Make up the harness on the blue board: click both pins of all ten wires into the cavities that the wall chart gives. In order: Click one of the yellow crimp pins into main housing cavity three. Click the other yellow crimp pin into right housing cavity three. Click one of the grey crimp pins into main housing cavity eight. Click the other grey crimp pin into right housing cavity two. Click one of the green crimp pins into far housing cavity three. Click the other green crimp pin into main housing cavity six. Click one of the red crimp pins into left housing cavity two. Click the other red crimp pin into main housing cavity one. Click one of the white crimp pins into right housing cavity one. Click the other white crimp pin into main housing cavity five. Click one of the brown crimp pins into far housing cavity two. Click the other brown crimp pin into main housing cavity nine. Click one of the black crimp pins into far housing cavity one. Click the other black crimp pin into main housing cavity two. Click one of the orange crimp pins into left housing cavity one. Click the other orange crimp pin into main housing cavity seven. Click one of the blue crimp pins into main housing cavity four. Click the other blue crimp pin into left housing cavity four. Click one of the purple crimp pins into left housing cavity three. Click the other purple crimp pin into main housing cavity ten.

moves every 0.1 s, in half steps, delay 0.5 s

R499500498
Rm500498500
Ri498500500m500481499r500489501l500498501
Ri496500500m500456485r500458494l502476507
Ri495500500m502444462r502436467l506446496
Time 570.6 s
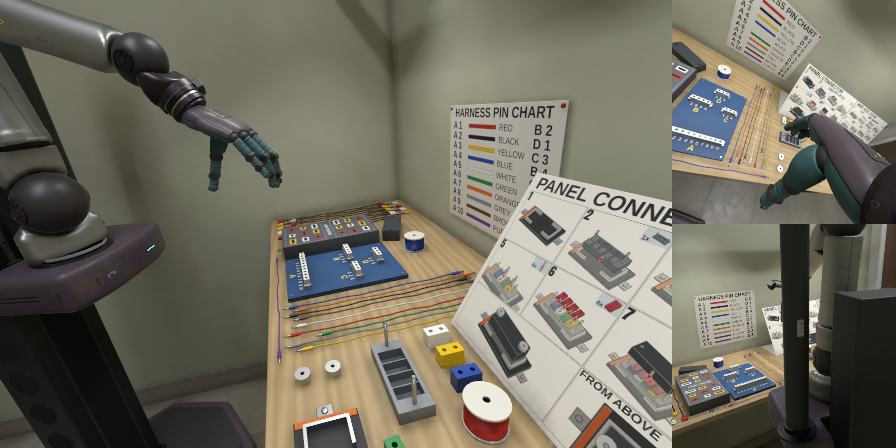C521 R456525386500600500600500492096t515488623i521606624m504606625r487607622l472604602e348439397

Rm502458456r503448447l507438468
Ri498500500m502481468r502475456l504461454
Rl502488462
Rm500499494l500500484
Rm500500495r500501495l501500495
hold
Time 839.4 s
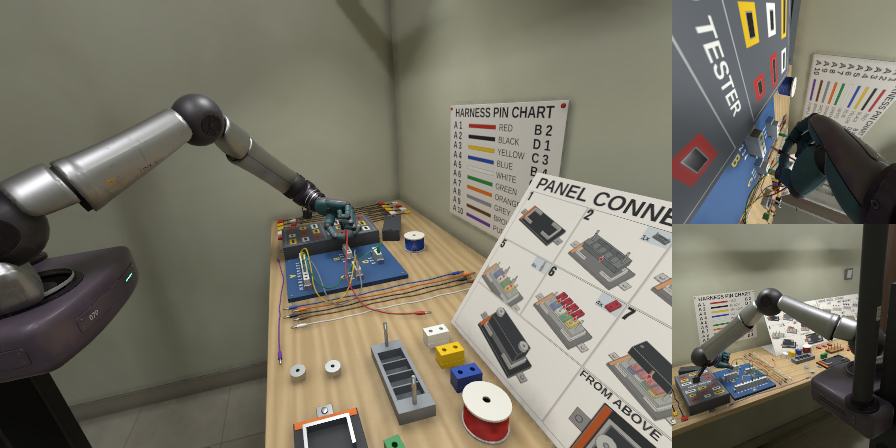C521 R498582441515557419598500518000t518539606i519555606m506545563r490543556l477542551e431497412

hold
hold
hold
hold
hold
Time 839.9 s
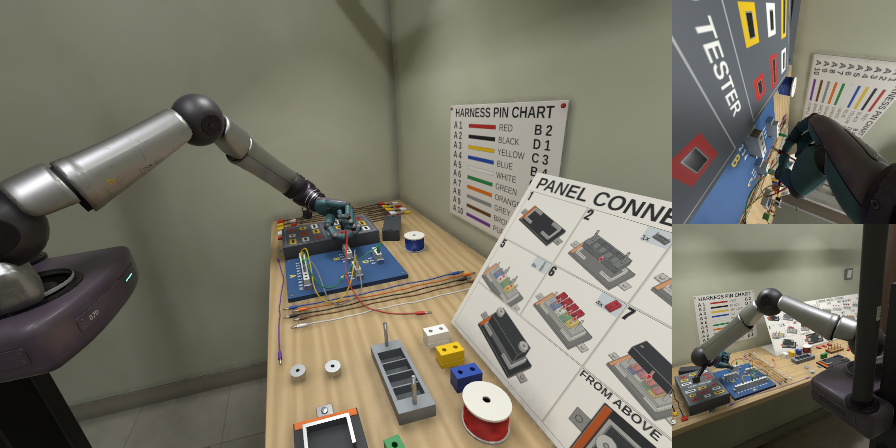C521 R498582441515557419598500518000t518539606i519555606m506545563r490543556l477542551e431497412

hold
hold
hold
hold
hold
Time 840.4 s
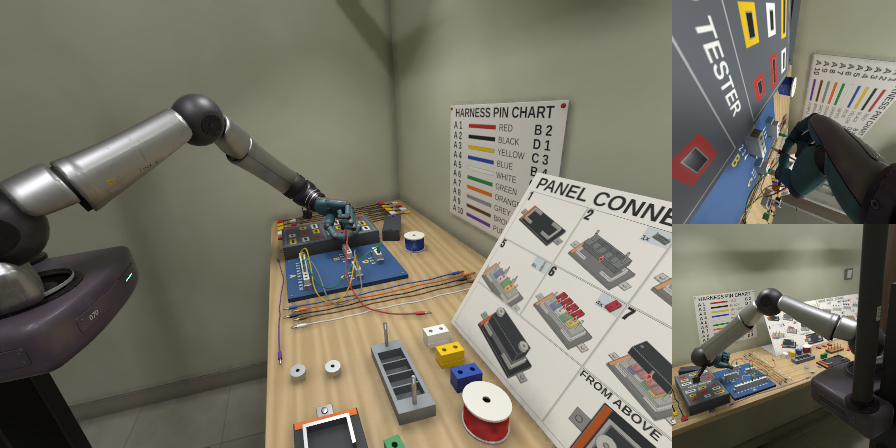C521 R498582441515557419598500518000t517539606i519555606m506545563r490543556l477542551e431497412

hold
Rt501506497l501500500
hold
hold
hold
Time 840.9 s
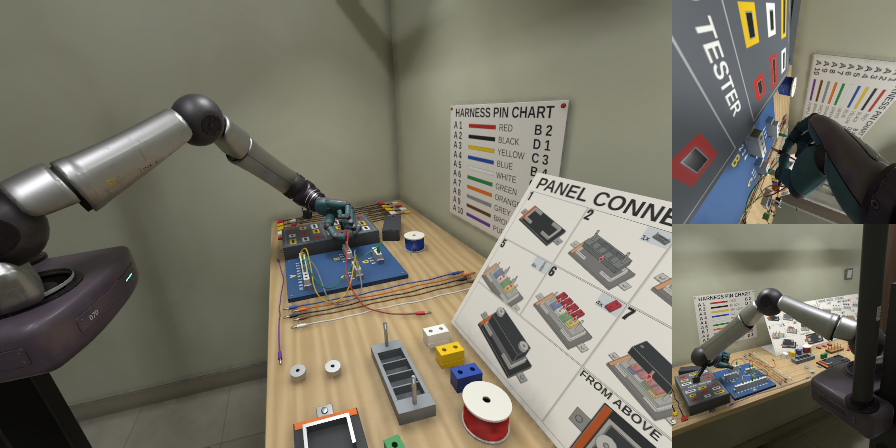C521 R498582441515557419598500518000t517539606i519555606m506545563r490543556l477542551e431497412

R502510499
R504520500
R503524501
R500518500
R496510502
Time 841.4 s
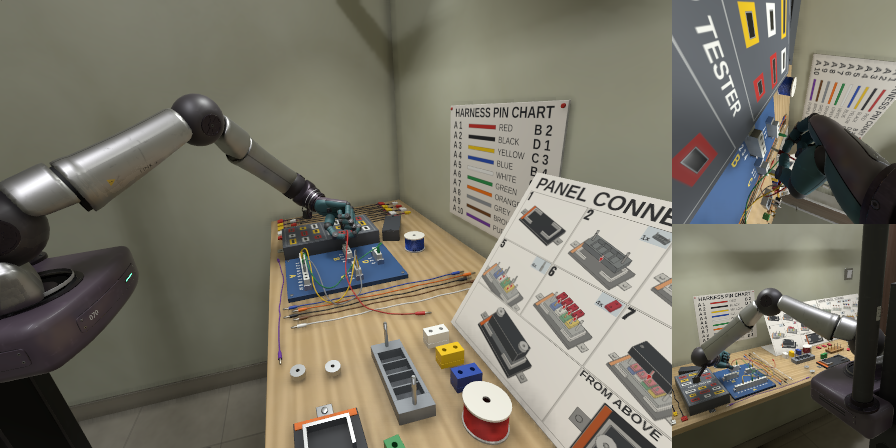C521 R498582441515557419598500518000t517539606i519555606m506545563r490543556l478542551e431497412

R493506503
R492506506t501508497i502491494
R491506509t502510496i503489493
R490504511t503512495i503488492
R491502513t503513493i503486490
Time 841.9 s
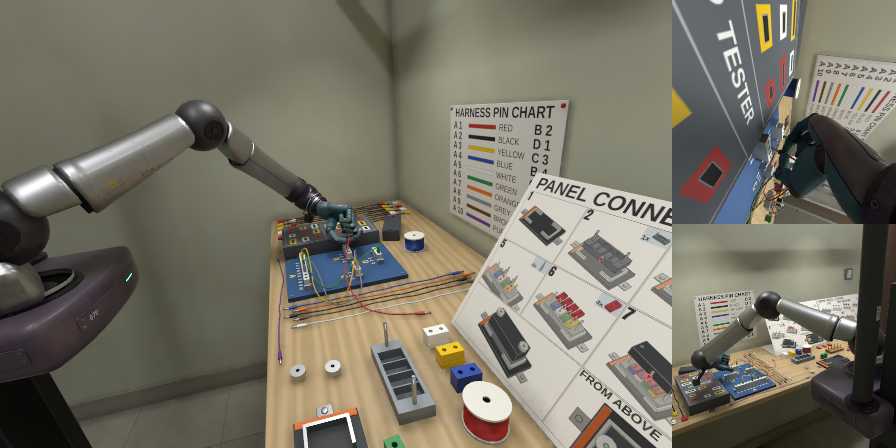C521 R498586441515557419598500518000t518539606i519555606m506545563r490543556l478542551e431500413

R491502513t504515491i504484488
R492502511t504516491
R493502508
Rt504516490
R491504504
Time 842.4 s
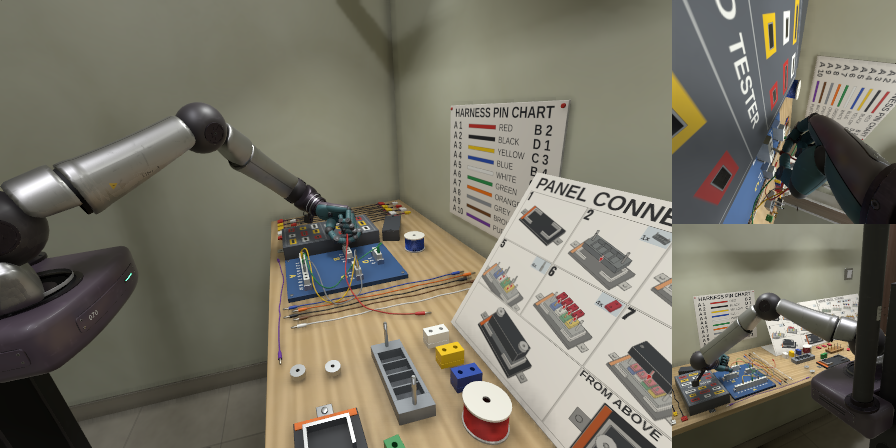C521 R498586442515557419598500518000t516540606i519556606m506546563r490543556l478542551e431501414

R492506502
hold
R496508500
hold
R496510502
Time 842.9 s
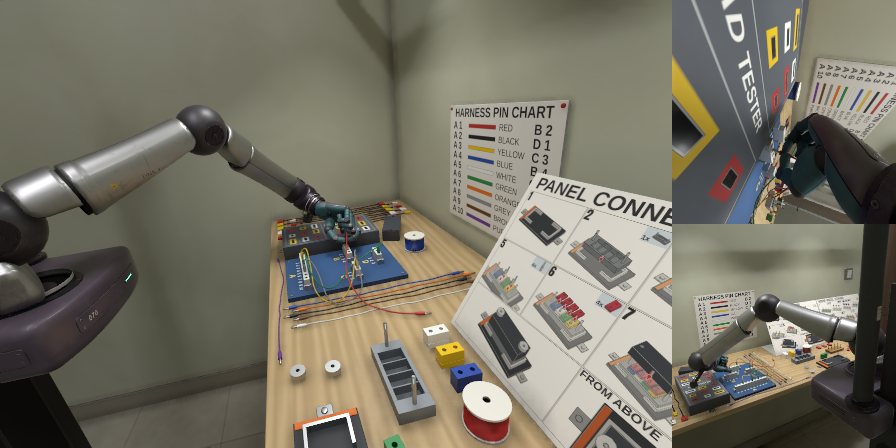C521 R497586444515557419598500518000t516540606i519556607m506546563r490543556l478542551e430502415

hold
R493506503
hold
R492506502
hold
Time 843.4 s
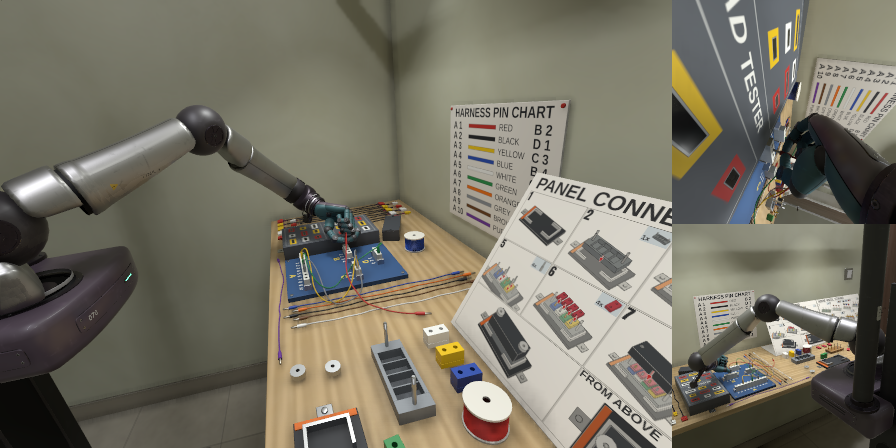C521 R497587444515557419598500518000t516540606i519556607m506546563r490543556l478542551e430502415

hold
R496504500
hold
hold
R496502500t503508496i502491494
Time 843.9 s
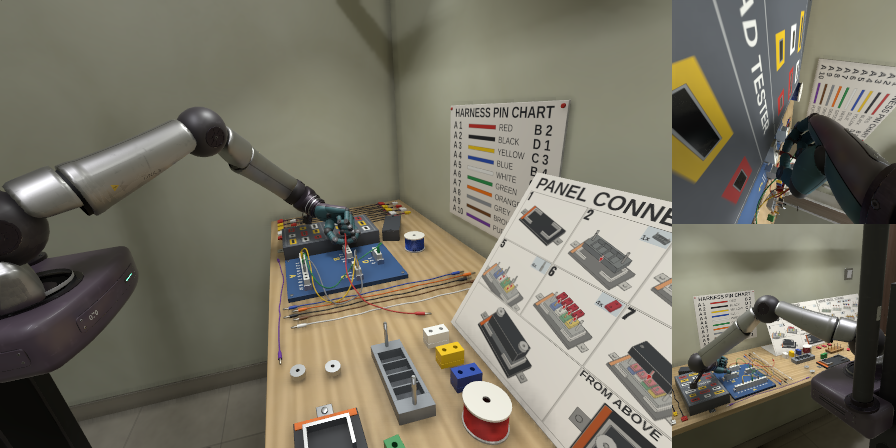C521 R497588444515557419598500518000t516540606i519556607m506546563r490543556l478542551e430503415

R496498500t501500500i500499500
R497490499503500501500t500498500i500502500
R503480496507500501500t500495500i500504500
R507472492509500500500
R509472491509500500500i500502500
R504480494t500498500m500499504r500499502l500499501
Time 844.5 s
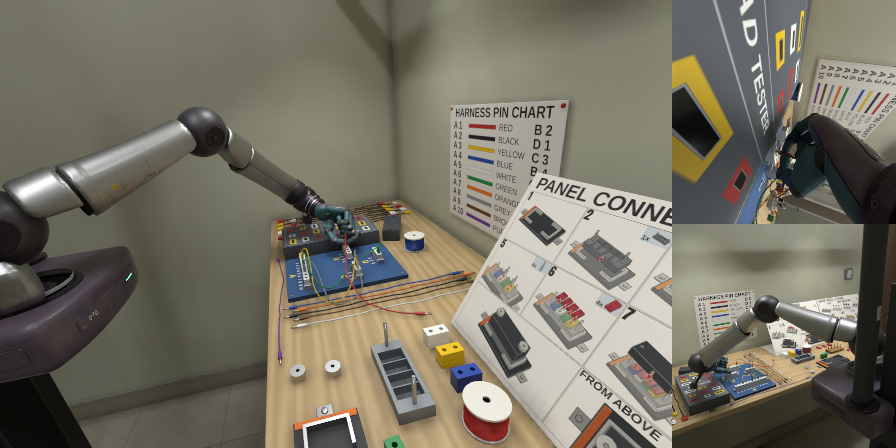C521 R497588444515557419598500518000t516540606i519556607m506546563r490543556l478542551e430503415

R501490497503500501500t501498500m500499506r500500504l500499503
R499494498m500500506r500499504l500499503
Rt501505501i500496501m500499508r500498508l501498508
Rt501504501l501498506
R498500496t500504500i500495500
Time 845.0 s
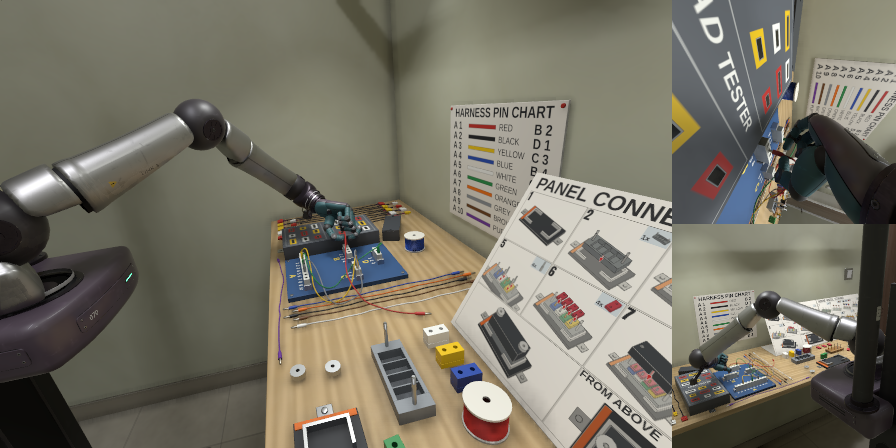C521 R497585444515560422598500518003t516535606i519560607m506546563r490543556l478542551e430498413

Ri500495500
Rt500502500i501495500
Ri501495500
Rt500503500i501495499
R499500498t500504500i500495498
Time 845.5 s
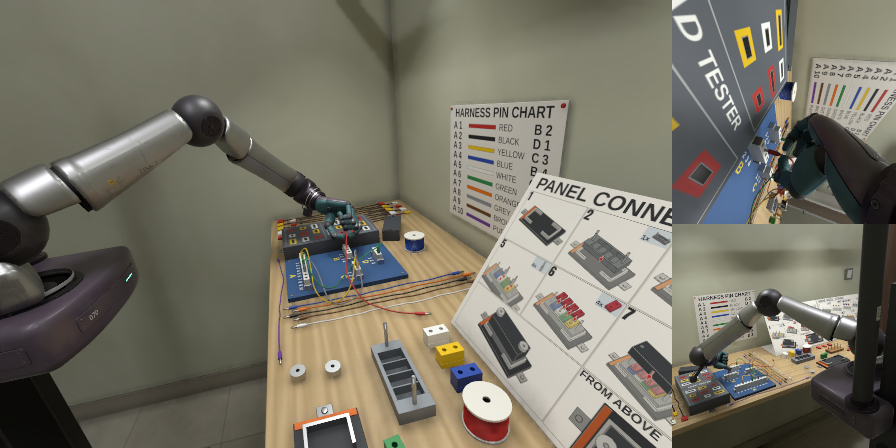C521 R498583444514561422598500518000t517537607i519558608m506544573r490540564l479539558e431497412

R499502498t501504498i501496497
R499506498t502510494i502490493m500500497r500500498l500501498
R496512497t502515490i503486489r500500497l501500497
R495520498t503517488i504483487m500500497l501501497
R492524497t503518488i504483487m500500497r500500497l501501497
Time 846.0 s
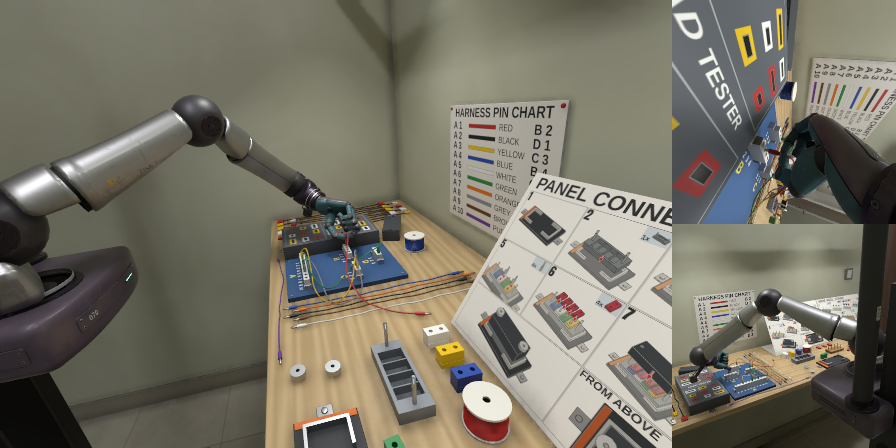C521 R498584443514561422598500518000t517538607i519552609m506543574r490540566l479539559e431497412

R490526498m500500497r500500497
R489528496m500500497l500500498e507518501
Rm500500497r500500497l500500498
R491520495m500500497l500500498
R492520497m500500497r500501497l500501498
